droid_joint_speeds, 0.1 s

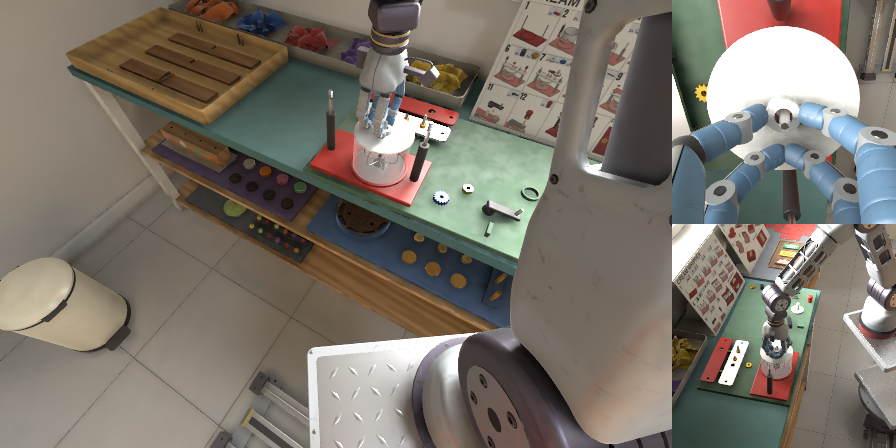R joints -6 24 111 0 45 -139, 799 57 135, 0 1 -100, -82 58 1, 21, tips 18 -18 146, 18 18 146, -18 6 146, -18 -5 146. Torso joints 355. Head -5 56. Camera 301 184 534, 55 -5 -83, -9 -100 0

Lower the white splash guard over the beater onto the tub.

[0.00, 0.04, 0.04, 0.00, -0.08, 0.00, 0.95, 0.000, 0.000, 0.000, 0.000, 0.000, 0.000, 0.000, 0.000, 0.000, 0.000, 0.000, 0.000, 0.000, 0.00, 0.00]
